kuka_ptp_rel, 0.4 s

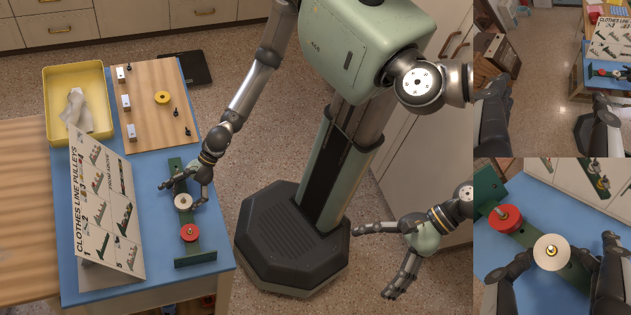R joints -4 11 -30 97 5 -46 99, 541 -70 37, 66 20 -73, 32 -95 3, 49, tips 0 -35 145, 23 84 143, 0 32 147, -23 79 145. L joints 49 139 -61 138 -18 13 -172, 392 475 467, 72 -15 -68, -27 -96 -7, 126, tips 0 76 145, 23 -74 147, 0 -74 147, -23 -74 147. Torso joints 942. Base. Camera 912 602 1431, -36 -43 -83, -82 56 7

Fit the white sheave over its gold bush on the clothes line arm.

R: PTP_REL {A1 0.10, A2 -0.06, A3 0.05, A4 -0.24, A5 -0.10, A6 0.12, A7 0.03}
R: GRIP(65.5)
R: SET_thumb({thumb_x 0.0, thumb_y -10.4, thumb_z 0.2})
R: SET_index({index_x 0.0, index_y 10.3, index_z -7.6})
R: SET_middle({middle_x 0.0, middle_y 11.4, middle_z 0.0})
R: SET_ring({ring_x 0.0, ring_y 12.7, ring_z -7.1})
L: PTP_REL {A1 -0.03, A2 -0.03, A3 0.05, A4 -0.01, A5 -0.02, A6 -0.02, A7 0.03}
